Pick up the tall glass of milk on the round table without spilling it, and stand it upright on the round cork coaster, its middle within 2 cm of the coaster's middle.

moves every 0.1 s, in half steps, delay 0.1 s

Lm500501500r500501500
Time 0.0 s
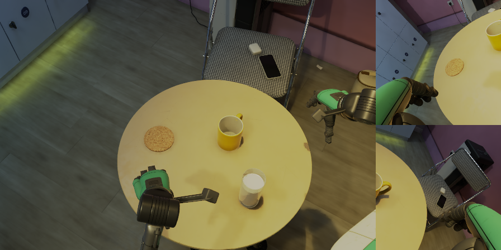C556 R585725402500600500479500598096t515488623i521606624m504606625r487607622l472604602e665717366 L483722343500600500522500402096t515512623i521394624m504394625r487393622l472396602e472736266

L503502502501500496500t500496501i500505501m500505500r500505500l500503502
L508506506501500491500e504494488
L517514514504500483500i500505501m500505500r500505500l500503502e500518503
R501498498 L525522520507500473500t500496501m500501500r500503500l500503502e499546529
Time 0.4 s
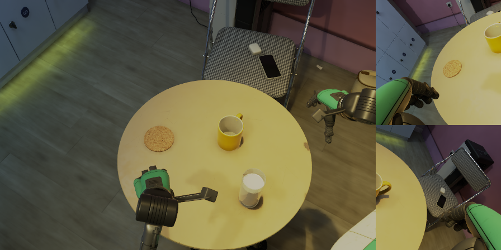C556 R585725402500600500479500598096t515488623i521606624m504606625r487607622l472604602e665717366 L484723344504600500522499402095t515508624i521399625m504398625r488398622l472398604e472736265

L530530526507500466500t500490502i500504501m500501500e500564534
R500500500 L531534529508500461500t500498500i500501500e504560525
L534532528509500462500t500494501i500503500m500502500e510564521
L533534526509500462500t500490501i500506501m500505500e514572525
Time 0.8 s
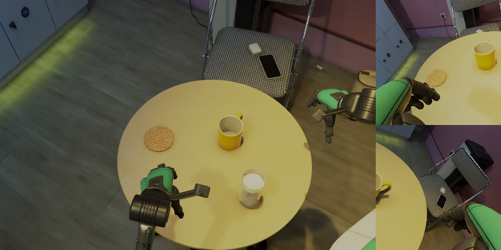C556 R585725402500600500479500598096t515488623i521606624m504606625r487607622l472604602e665718366 L491729350529596506522499402087t515503625i521402626m504399625r488400622l472401605e472746270

L535534527509500462500t500502499i500499499m500501500
L534538528509500460500
L535536530509500460500i500496499
L535536527508500461500i500498500
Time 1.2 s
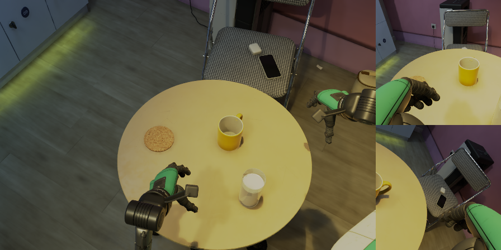C556 R585725402500600500479500598096t515488623i521606624m504606625r487607622l472604602e665717366 L499735356553584512522500402086t515503625i521402625m504401625r488400622l472401605e476761275

L536538525508500461500
L536538525509500462500
L536540525509500462500
L536540525509500462500
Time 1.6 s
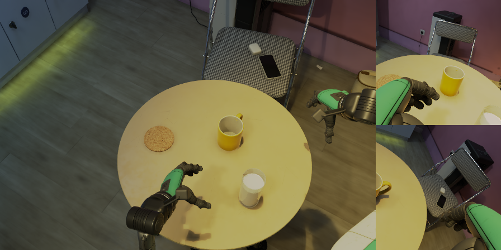C556 R585725402500600500479500598096t515488623i521606624m504606625r487607622l472604602e665717366 L507742361574565517522500402089t515505624i521401625m504401625r488400622l472401605e484777278

L537542524508500461500
L537542524508500461500
L535540520508500464500
L533538516509500467500
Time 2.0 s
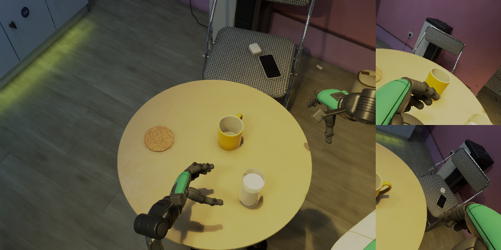C556 R585725402500600500479500598096t515488623i521606624m504606625r487607622l472604602e665717366 L515750367589542520522500402089t515505624i521401625m504401625r488400622l472401605e495790278

L525530510506500475500
L515520506504500483500
L509510501501500491500
hold
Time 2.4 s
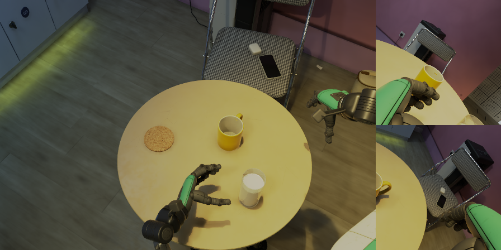C556 R585725402500600500479500598096t515488623i521606624m504606625r487607622l472604602e665717366 L520755369594526521522500402089t515505624i521401625m504401625r488400622l472401605e505798276

hold
hold
L513504502
L529508503
L549514507
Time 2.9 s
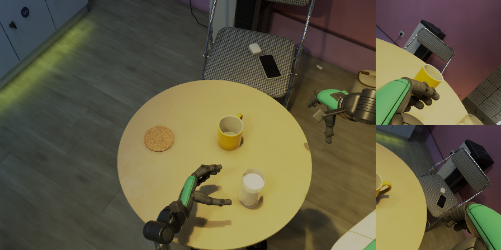C556 R585725402500600500479500598096t515488623i521606624m504606625r487607622l472604602e665717366 L521755369594526521522500402089t515505624i521401625m504401625r488400622l472401605e507799276

L560518508
L565520509
L564518510
L555516509
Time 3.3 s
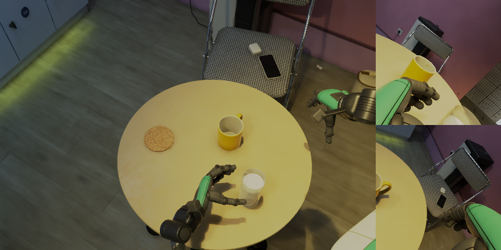C556 R585725402500600500479500598096t515488623i521606624m504606625r487607622l472604602e665717366 L532759371594526521522500402089t515505624i521401625m504401625r488400622l472401605e511802274

L546512508e522510500
L531508505
L519504504
hold
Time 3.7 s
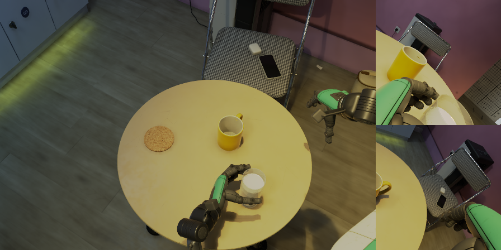C556 R585725402500600500479500598096t515488623i521606624m504606625r487607622l472604602e665717366 L542762372594526521522500402089t515505624i521401625m504401625r488400622l472401605e515804274

hold
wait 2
Lt500496500i500503500m500503500r500503500
Lt500494500i500505500m500505500r500505500l500502501
Lt500494500i500505500m500505500r500505500
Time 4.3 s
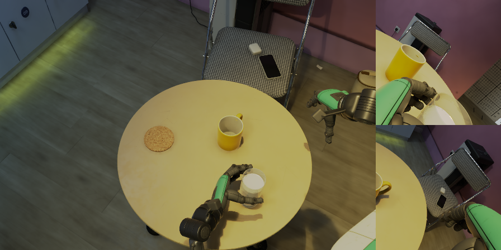C556 R585725402500600500479500598096t515488623i521606624m504606625r487607622l472604602e665717366 L543762373594526521522500402085t515503624i521403625m504402625r488402622l472401605e516804274

Lt500494500i500505500m500505500r500505500
Lt500494500i500505500m500505500r500505500l501503501
Lt500494500i500505500m500505500r500505500
Lt500494500i500505500m500505500r500505500
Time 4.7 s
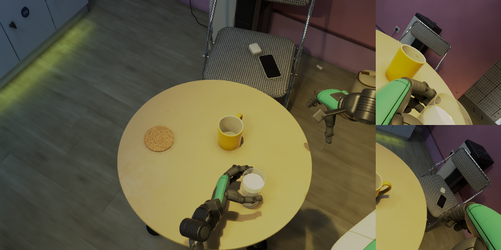C556 R585725402500600500479500598096t515488623i521606624m504606625r487607622l472604602e665717366 L543762373594526521522500402071t515495624i521409625m504409625r488408622l472404607e515804274

Lt500495500i500505500m500505500r500505500l500503502
Lt500495500i500505500m500505500r500505500l500508502
Lt500495500i500505500m500505500r500505500l500511502
Lt499500500i500501500m500505500r500505500l500503501
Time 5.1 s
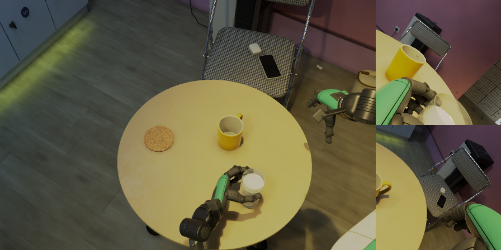C556 R585725402500600500479500598096t515488623i521606624m504606625r487607622l472604602e665717366 L543762373594526521522500402061t515490624i521415625m504414625r488414622l473411609e515804274

Lt500485499i500507500m500504500r500505500l500503499
Lt502469495i500515499m500507499l500502499
Lt504456488i499523497m500511498r500505500
Lr500506499
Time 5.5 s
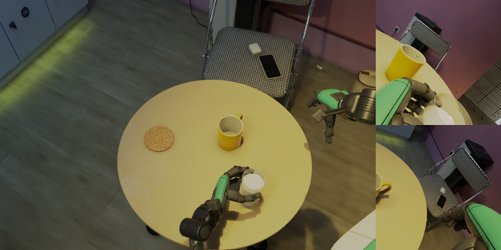C556 R585725402500600500479500598096t515488623i521606624m504606625r487607622l472604602e665717366 L543762373594526521522500402057t515488624i521417626m504415625r488416622l473417609e515804274

Lt504457487i499524496m500514497l500503500
Lt503458487
hold
hold
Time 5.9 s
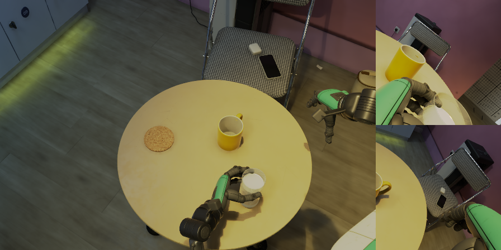C556 R585725402500600500479500598096t515488623i521606624m504606625r487607622l472604602e665717366 L543762373594526521522500402056t516487625i521417625m504415625r487416621l473420609e516804274

L500490500
L495480504
L482466515
L466458525
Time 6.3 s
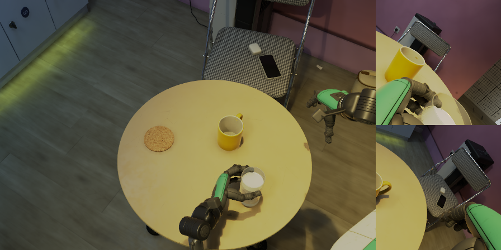C556 R585725402500600500479500598096t515488623i521606624m504606625r487607622l472604602e665717366 L542760373594526521522500402056t515487625i520417625m503415625r487416621l473420609e515804275

L445454540500496503500
L429460553500490503500
L419468560499488502500
L416476564499488502500
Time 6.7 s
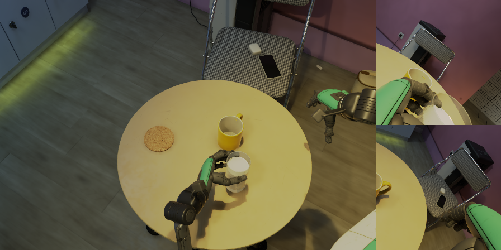C556 R585725402500600500479500598096t515488623i521606624m504606625r487607622l472604602e665717366 L530752383593527525525500403056t515487625i520417625m503415625r487416621l473420609e507798285

L414482564500488503500
L413486566500488503500
L413490566500488503500
L413492566500486503500
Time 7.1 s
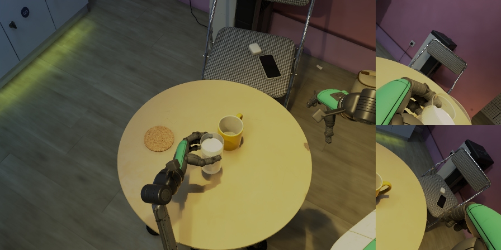C556 R585725402500600500479500598096t515488623i521606624m504606625r487607622l472604602e665717366 L512749396591528531532500405056t515487625i520417625m503415625r487416621l473420609e501790295

L414498567499486502500
L413500566499486502500
L413502566500486503500
L414506564500486503500
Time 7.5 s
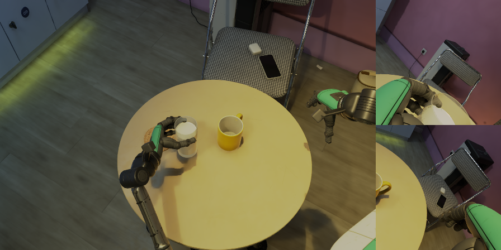C556 R585725402500600500479500598096t515488623i521606624m504606625r487607622l472604602e665717366 L494750410588529538540499408055t515487625i520417625m503415625r487416621l473420609e497781304

L420512561500488503500
L429516556500490503500
L445522544
L461526531
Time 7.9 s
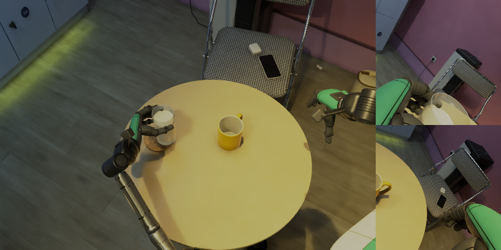C556 R585725402500600500479500598096t515488623i521606624m504606625r487607622l472604602e665717366 L478753423585530544546500411055t515487625i520417625m503415625r487416621l473420609e495769314

L479524517499498502500
L493516507
R501498498 L499508502
hold
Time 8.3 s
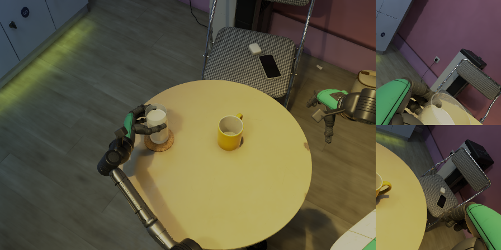C556 R585725402500600500479500598096t515488623i521606624m504606625r487607622l472604602e665717366 L474758426584531544546500411055t515487625i520417625m503415625r487416621l473420609e495763318

hold
hold
hold
L500494497t502458486
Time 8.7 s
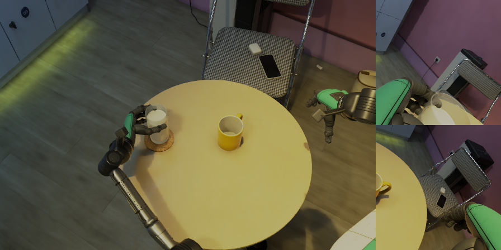C556 R585725402500600500479500598096t515488623i521606624m504606625r487607622l472604602e665717366 L474758426584531544546500411055t515487625i520417625m503415625r487416621l473420609e495763318

L501492496
hold
hold
hold
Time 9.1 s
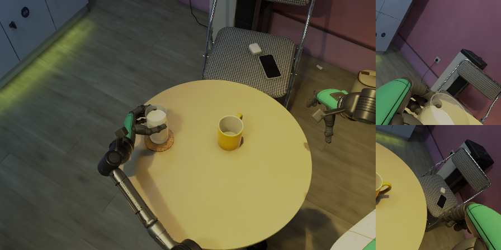C556 R585725402500600500479500598096t515488623i521606624m504606625r487607622l472604602e665717366 L474757426584531544547500411055t514487624i520417625m503415625r487416621l473420609e495764318

L501498498
L502502501
L503506502
L504508501
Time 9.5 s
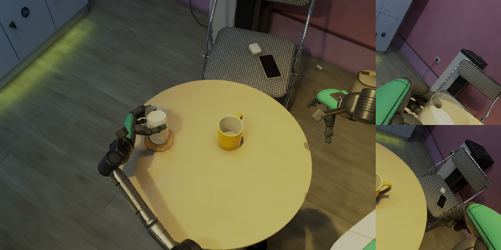C556 R585725402500600500479500598096t515488623i521606624m504606625r487607622l472604602e665717366 L474758426584531544547500411055t513487624i520417625m503415625r487416621l473420609e495764318

L503508500
L501508498t505458487r501507500
L501506498
L501508498
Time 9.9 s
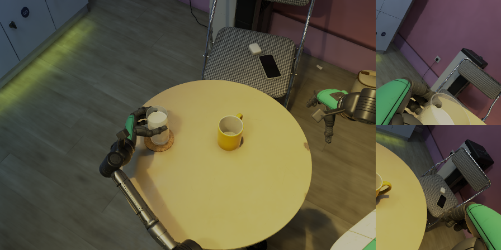C556 R585725402500600500479500598096t515488623i521606624m504606625r487607622l472604602e665717366 L475760426584531544547500412055t514487624i520417625m503415625r487416621l473420609e496765318

L501496498
hold
hold
hold
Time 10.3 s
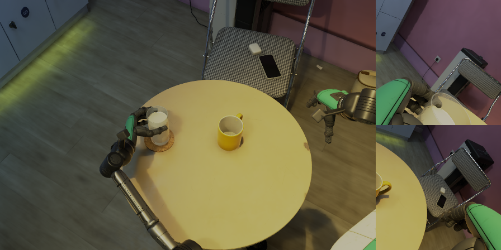C556 R585725402500600500479500598096t515488623i521606624m504606625r487607622l472604602e665717366 L475761426584531544546500411055t515487624i520417625m504415625r487417622l473420609e496765318

hold
hold
hold
L500498500
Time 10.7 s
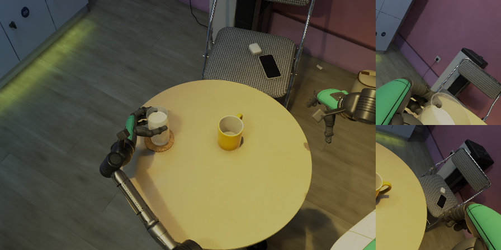C556 R585725402500600500479500598096t515488623i521606624m504606625r487607622l472604602e665717366 L475761426584531544547500411055t515487624i520417625m504415625r487417622l473420609e496765318

hold
L501498498
hold
hold
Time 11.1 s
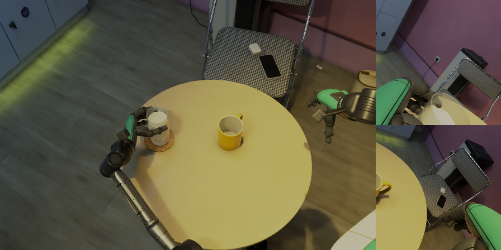C556 R585725402500600500479500598096t515488623i521606624m504606625r487607622l472604602e665717366 L475761426584531544547500411055t515487624i520417625m503415625r487417622l473420609e496765318

L500500500t502467492i500518498m501511498r500505500
L500502500t500488499i500506500m500504500r500502500
L500502497t500501500i500499500m500499500r500499500l500499500
Lt500501500r500498500l500498500
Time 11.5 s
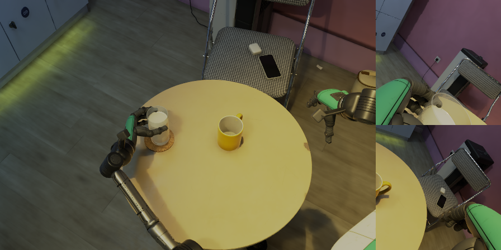C556 R585725402500600500479500598096t515488623i521606624m504606625r487607622l472604602e665717366 L475761426584531544547500411057t515488624i521417625m504415625r487416622l473420609e496765318

L495500497t500501500i500498500m500498500r500498500l500497500
L492498497t500501500i500498500m500498500r500497500l500497500
L489494495t500505499i500495500m500494500r500495500l500493500
L486488492t500512499i500489500m500489500r500490500l501493500
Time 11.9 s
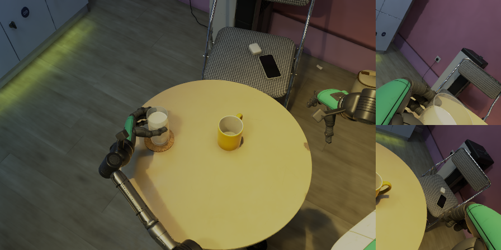C556 R585725402500600500479500598096t515488623i521606624m504606625r487607622l472604602e665717366 L474761426584531544546500411063t515491624i521414625m504413625r487414622l473417609e496764318

L471478482t500518499i500485500m500485500r500486500l500486496
L455466473i500487500m500486500r500484500l499486494
L446452469t500512499i500493499l499488494
L446442469i500496499r500494500l499491495
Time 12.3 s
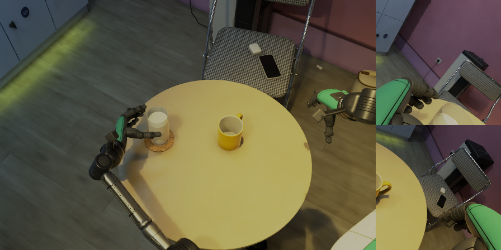C556 R585725402500600500479500598096t515488623i521606624m504606625r487607622l472604602e665717366 L467756422584531544547500412096t515508623i521397625m504396626r487397622l473403606e493760318

L454436475
L462438481
L478452487
L487468491t500499500
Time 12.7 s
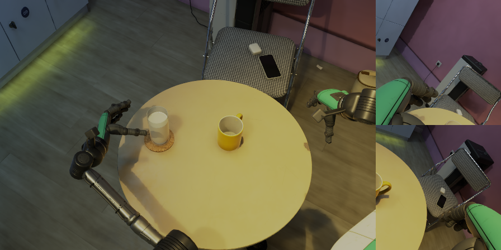C556 R585725402500600500479500598096t515488623i521606624m504606625r487607622l472604602e665717366 L458744418584531544546500411096t515513623i521395624m504394625r487393622l473399604e489746318

L495486497
hold
hold
hold
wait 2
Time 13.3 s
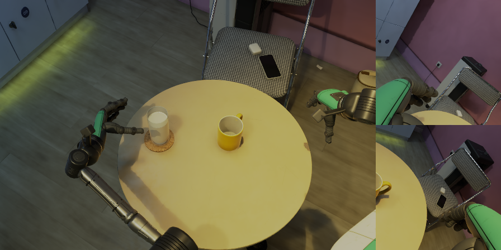C556 R585725402500600500479500598096t515488623i521606624m504606625r487607622l472604602e665717366 L457741417584531544547500411096t515512623i521395624m504394625r487393622l473399604e489742318

L500500503
hold
hold
hold
hold
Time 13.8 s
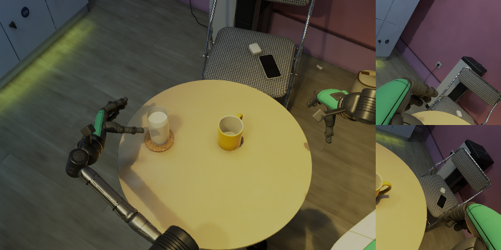C556 R585725402500600500479500598096t515488623i521606624m504606625r487607622l472604602e665717366 L457741417584531544547500411096t515512623i521395624m504394625r487393622l473399604e489740319

hold
hold
hold
hold
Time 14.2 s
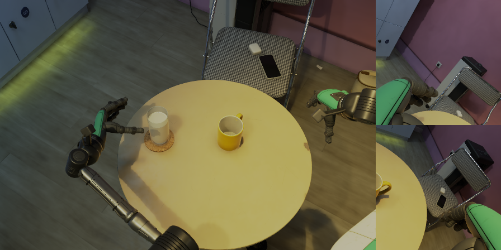C556 R585725402500600500479500598096t515488623i521606624m504606625r487607622l472604602e665717366 L457741417584531544547500411096t515512623i521395624m504394625r487393622l473398604e489740319

hold
hold
hold
hold
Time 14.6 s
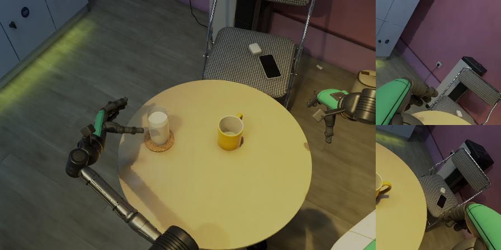C556 R585725402500600500479500598096t515488623i521606624m504606625r487607622l472604602e665717366 L457741417584531544547500411096t515512623i521395624m504394625r487393622l473398604e489740319

done
